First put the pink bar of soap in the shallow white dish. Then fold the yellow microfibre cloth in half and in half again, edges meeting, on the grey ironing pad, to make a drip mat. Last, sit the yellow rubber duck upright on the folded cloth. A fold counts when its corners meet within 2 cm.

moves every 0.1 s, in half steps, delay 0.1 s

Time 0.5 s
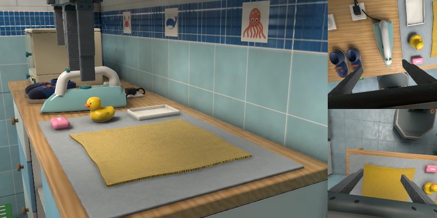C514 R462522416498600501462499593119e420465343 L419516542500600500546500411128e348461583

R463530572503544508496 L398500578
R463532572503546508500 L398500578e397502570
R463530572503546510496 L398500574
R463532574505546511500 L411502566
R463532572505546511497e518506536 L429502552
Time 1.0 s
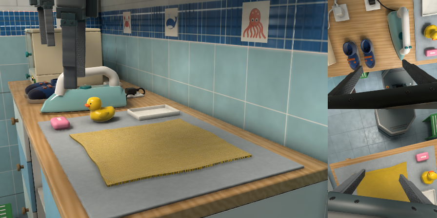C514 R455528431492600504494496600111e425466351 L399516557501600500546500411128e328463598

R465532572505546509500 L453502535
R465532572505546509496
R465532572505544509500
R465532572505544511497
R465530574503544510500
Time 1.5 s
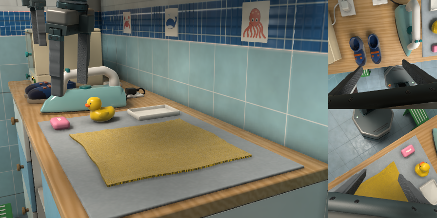C514 R448535446488599510527493596101e428469358 L392516563500600500546500411128e318464603

R465530574503546510496
R463530574503546508500
R465532572505546509496e513510542
R465532572505546509500e512510538
R467532573505546509497
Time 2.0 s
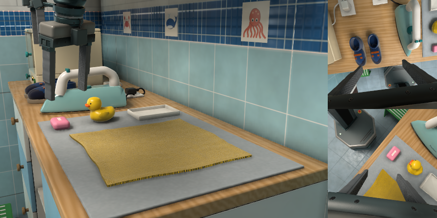C514 R441541462485598516557495582093e432472367 L392517563500600500546500411128e318463603

R465532572505546511500
R465530572505546511496
R467530573505544509500
R467530571503544508500
R472528561503538508500
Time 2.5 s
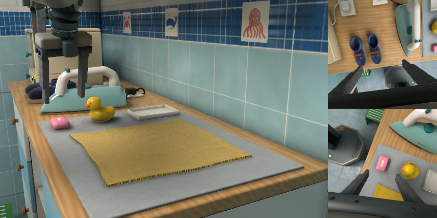C514 R435547477485596524580497559086e434475376 L392516563500600500546500411128e318464603

R476522549503530506500
R486512531503520504500
R490506517
hold
R498502500
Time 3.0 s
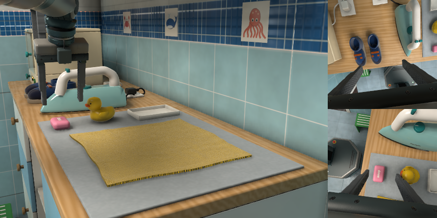C514 R431551485486595528590500544086e435478382 L392516563500600500546500411128e318464603

hold
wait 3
L496502498
R496502498
hold
hold
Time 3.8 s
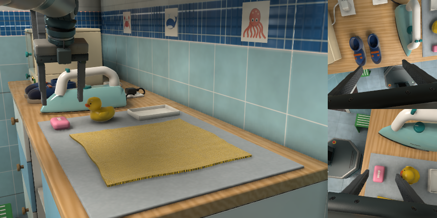C514 R431551485486595528590500544086e435478382 L392517563500600500546500411128e318464603

hold
R498504500500500500492
R494524497
R491548495500496498494
R487566492
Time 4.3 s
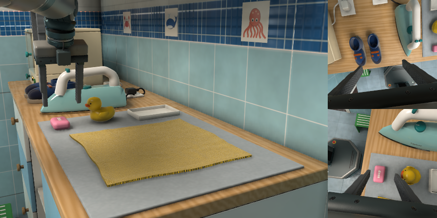C514 R431553485486595528590500544072e435479382 L391517563500600500546500411128e318464603

R487570492500494500500e498532502
R488564497e499524508
R492550501e499522508
R496532502e499516506
hold
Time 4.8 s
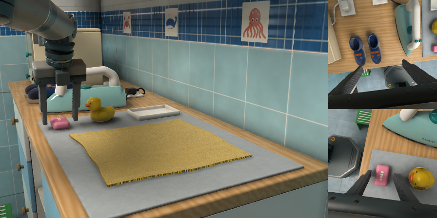C514 R429565484485595527588500547072e435485383 L391517563500600500546500411128e318464603

hold
R496502500500500500481
hold
hold
hold
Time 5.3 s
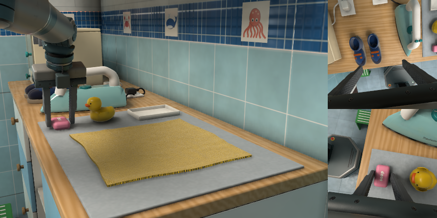C514 R429566484485595527588500547053e435486383 L391517563500600500546500411128e318464603

R498500498500500500481
hold
hold
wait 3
R502474504500502498500
R507446509500506498500
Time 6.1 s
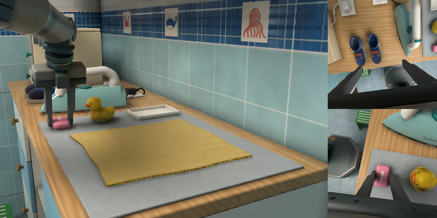C514 R429566484485595527588500547044e435486383 L391517563500600500546500411128e318464603

R514410518500510500500
R521392523500514500500 L496500500
R535396528500520500500
R545416530500528500500
R551442530500536500500e503460527
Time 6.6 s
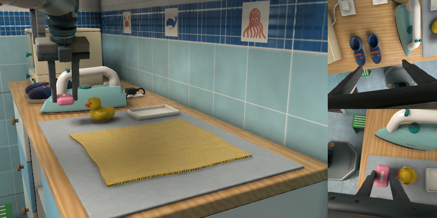C514 R432550488488595528592500540044e435478384 L391517563500600500546500411128e318464603

R555464531500542500500
R559480531500544498500
R561490532500546498500
R567496532500546498500
R569498533502546500500
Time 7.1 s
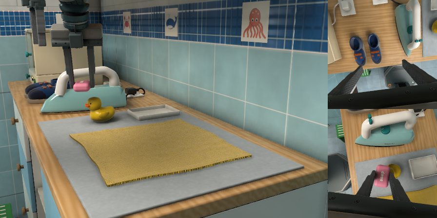C514 R445542495497595530600500509044e436472390 L391517563500600500546500411128e318464603

R569500533502546498500
R569500531500546498500
R569500531500546498500
R571500531500546498500
R569500533500546498500
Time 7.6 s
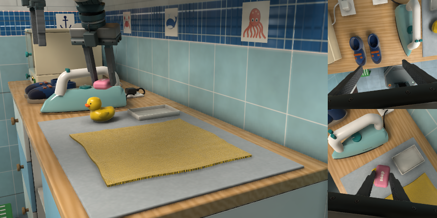C514 R460541502507595530597500477044e436472398 L391517563500600500546500411128e318464603

R569500531500546498500
R569500531500546498500
R569500531500546498500e494494566
R569500531500546498500e492492569
R567500530500546498500
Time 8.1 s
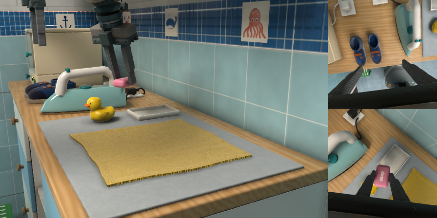C514 R475542509516595526584500446044e436471410 L391517563500600500546500411128e318464603

R563504528502546498500
R561514526500546498500
R561536526500546498500
R561560526500544498500
R554582523500540498500
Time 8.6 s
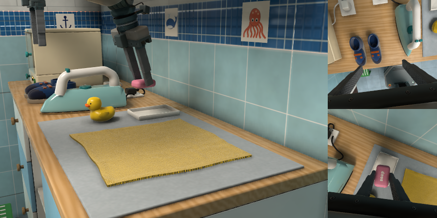C514 R488545515524595519562500422044e433472425 L391517563500600500546500411128e318463603

R544592517500536498500
R527584509500524498500
R515566506500514498500
R506550501
R500540498500502498510
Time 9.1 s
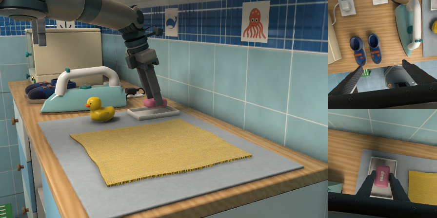C514 R496561518527595514546500411044e428483440 L391517563500600500546500411128e318463603

R498526498
R498514498500500500514
hold
hold
hold
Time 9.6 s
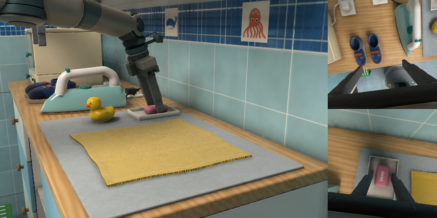C514 R496565518528595514545500411058e427486441 L391517563500600500546500411128e318463603

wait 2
R495472495
R493442491502500498496
R503414474502502496500
R519412456505502493494
R547444429506502487500
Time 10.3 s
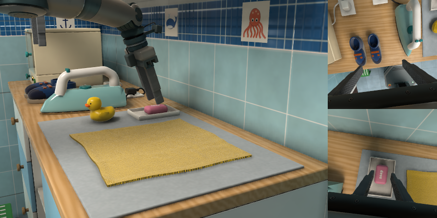C514 R496556516529595514545500411048e429481437 L391517563500600500546500411128e318464603

R571484410508502483493
R587518398510504481500
R589528396511504479497
R575526410510504481500
R557520430508502485500
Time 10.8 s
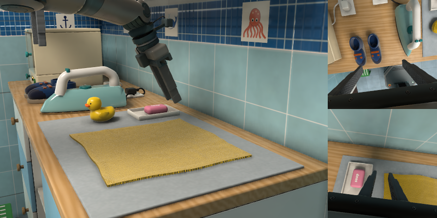C514 R511554498541589519543500410038e435479418 L391517563500600500546500411128e318464603

R533510460
R517506480
R505502495
hold
hold
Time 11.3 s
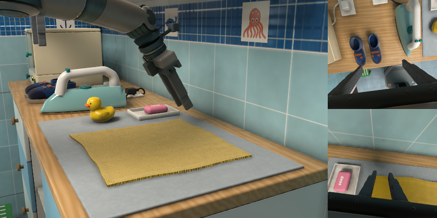C514 R517556491545587521542500409038e436481410 L391517563500600500546500411128e318464603

hold
R496518503503498492500
R495534507508496485500
R493550507511494479500
R495550507511494479500e499526476
R495544505e499526492
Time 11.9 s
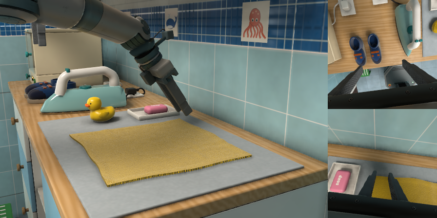C514 R517561492552582525544500410038e436484407 L391517563500600500546500411128e318464603

R495536505505498493490e496520498
R498524500
R501512494500500500482
R501506488500500500500
R504506484500500500491
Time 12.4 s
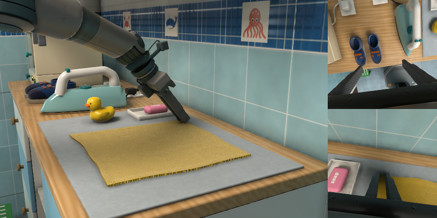C514 R517566493555579528545500411019e435488406 L391516563500600500546500411128e318463603

R506506483
R506506483500500500495
R506506483498500502495
R504506484
hold
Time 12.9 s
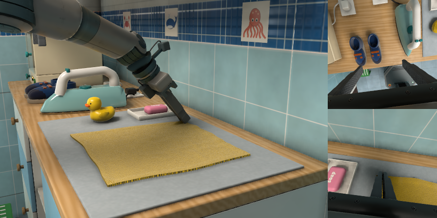C514 R518566490555578529546500411004e436488404 L391517563500600500546500411128e318463603

R501506490
R501506492500500500490
hold
hold
hold
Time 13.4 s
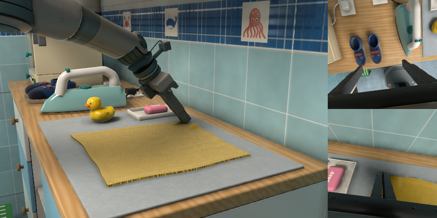C514 R518566490555578529546501411003e436488403 L391517563500600500546500411128e318463603

R485484488498506502500
R472462482496512503500
R455436476495516505500
R445418473497518506500
R433414470497520506500
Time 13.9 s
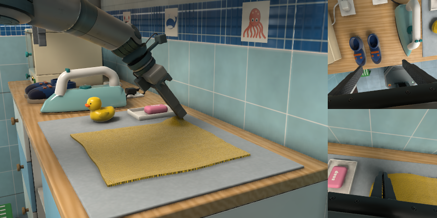C514 R514560487555580524540500408003e436484400 L391517563500600500546500411128e318464603

R427418467497524506500e502438466
R424428464497532506500e500444480
R422438462498538504500e499452488
R416450462500544502500e499460494
R412458459500546502500
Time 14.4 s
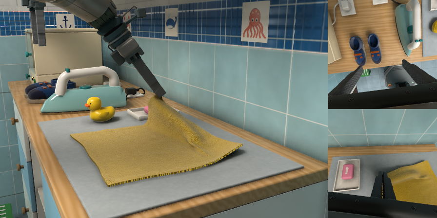C514 R499544480557582512521500402003e436473393 L391517563500600500546500411128e318464603

R409470457500548500500
R409482457498548500500
R408496459498546496500
R408510459497546492500
R408526459495544487500e502512536
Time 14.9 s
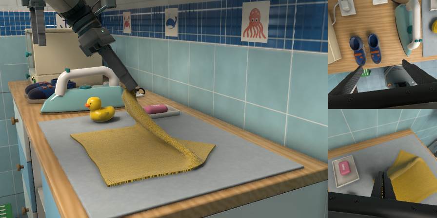C514 R483539473558581496492500400003e436468393 L391517563500600500546500411128e318464603

R410540461495544487500
R418550466495542487500
R425556469495540487500e501532561
R435558474495534489500e498520564
R444556479495528491500e497518558
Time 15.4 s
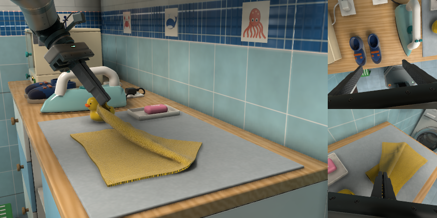C514 R464548465561575474460501408003e436473401 L391516563500600500546500411128e318464603

R450558484495524493500e496528552
R455560486495522493500e493534556
R461556489495520493500e493520554
R469552492497518494512e492520549
R478534495
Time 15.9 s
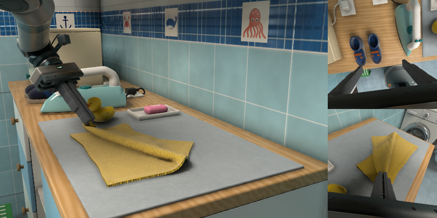C514 R455559462560571462447500415003e436478412 L391516563500600500546500411128e318463603

hold
R495508495
R498504496500502500515
hold
hold
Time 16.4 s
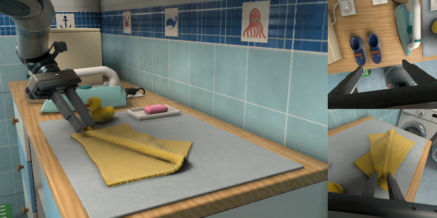C514 R453563462559569459443500418030e435480416 L391517563500600500546500411128e318463603

R498500500
hold
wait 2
R491474505
R489448509500498502500e501454506
R501422508502496504500e503430492 Le502500498
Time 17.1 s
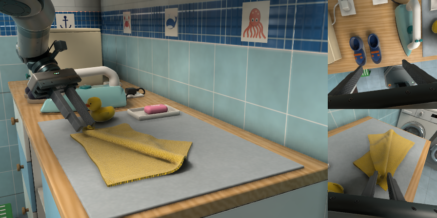C514 R452561462559569458442500418030e435480416 L391517563500600500546500411128e318463603

R526420501503492510503e504422470
R564444486506490515500
R598478472508486519500
R621504462508484521500
R630514459507482523503
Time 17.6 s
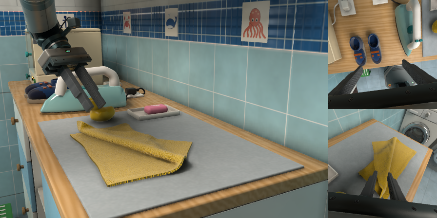C514 R462550461555576464448498415033e436468409 L391517563500600500546500411128e318463603

R630516459507482523500
R630516459509482521500
R630516459509482521500
R630516459509482521503e498510464
R628516459509482521500
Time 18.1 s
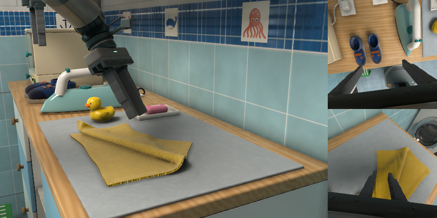C514 R490553452545586475459494409039e436469393 L391517563500600500546500411128e318463603

R624514459509482521500
R605512466508484517500
R582510474506488513500
R546508485
R521504492
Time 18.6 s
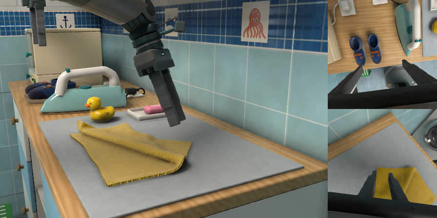C514 R512555445535592484470494405039e436472392 L391517563500600500546500411128e318463603

hold
hold
hold
R500522502500498500500
R502542504500496500500
R501556506
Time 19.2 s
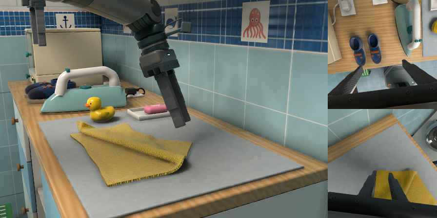C514 R514556445534593484471495404039e436473393 L391517563500600500546500411128e318463603

R502556504500496500500
R500546504
R498536500500498498491
R498522498
R497512496500500500481
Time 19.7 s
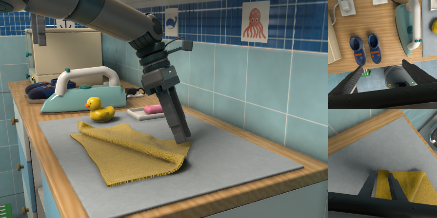C514 R514566446535593485473495404039e436479395 L391517563500600500546500411128e318463603

R497504494
R497502494500500500490
R497502492
R497504492500500500495
R497504492500500500495
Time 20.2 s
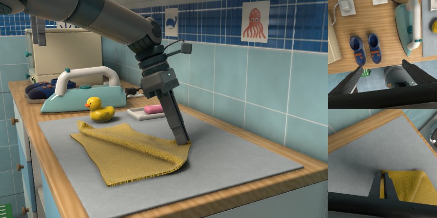C514 R514567445535592485473495404010e436480394 L391517563500600500546500411128e318463603

R497504492
hold
hold
R497506494500500500490
hold
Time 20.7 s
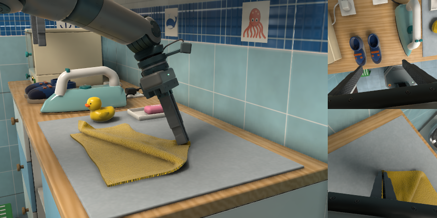C514 R514567444535592486473495404004e436480393 L391517563500600500546500411128e318463603

hold
R498506496
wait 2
R495478491500508498500
R489450489500514496500
R484418482503520494500
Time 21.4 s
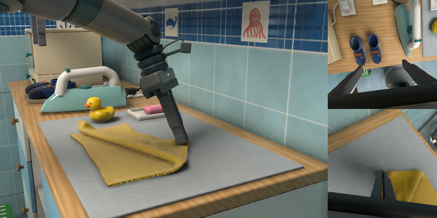C514 R514567444535592486473495404003e436479392 L391517563500600500546500411128e318463603

R478400479505526493500e496438465
R469400470509530491500
R463412459512534487500
R452430448514538486500
R447446439514540482500
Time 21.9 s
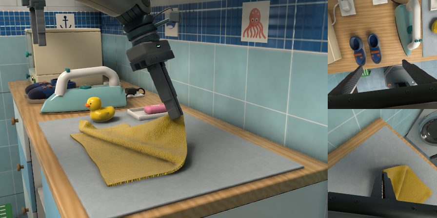C514 R510550440538591483458500409003e435468383 L391516563500600500546500411128e318463603

R442466432516540482500
R440482430519538480500
R440498428523538481500e468504401
R440510428525536481500e465510405
R442524430525536481500
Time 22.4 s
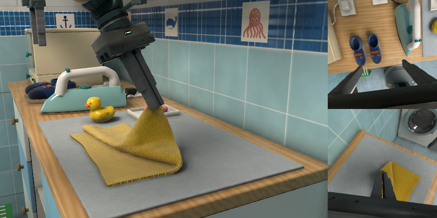C514 R498541426546587483435520427003e430465363 L391517563500600500546500411128e318463603

R446530433525534481500
R453538440520528482500
R460540445518522484500
R466546451516516488500
R467550454514514488500
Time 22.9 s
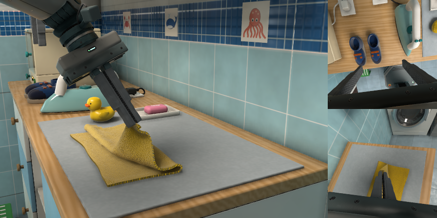C514 R487547412554583485425539447003e422470345 L391516563500600500546500411128e318463603

R471554456513512490500
R473556456513512490500
R475552461513510490500e474520465
R478546465511508491512e477516471
R485530478
